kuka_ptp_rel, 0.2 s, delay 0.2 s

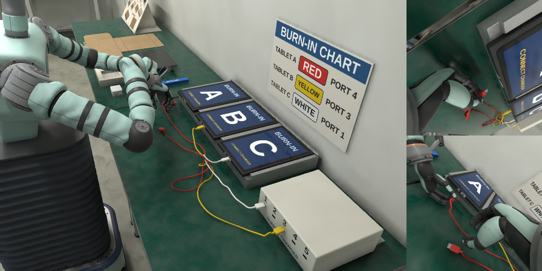R joints 63 38 -50 123 75 -118 112, 471 -49 104, -3 6 -100, 99 13 -2, 27, tips 13 20 105, 18 59 105, 3 59 105. L joints 44 42 -40 95 103 -57 160, 542 46 49, 31 -95 2, 10 5 99, 1, tips 13 -32 104, 18 -46 105, 4 -45 104. Torso joints 193. Base. Camera 238 -1113 720, 29 76 -58, 94 -35 0

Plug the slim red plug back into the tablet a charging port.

R: PTP_REL {A1 -2.92, A2 1.75, A3 0.81, A4 0.65, A5 -2.74, A6 5.84, A7 -7.19}
R: GRIP(26.8)
L: PTP_REL {A1 -0.50, A2 -0.69, A3 0.00, A4 0.41, A5 -5.10, A6 2.05, A7 -1.05}
L: GRIP(0.0)
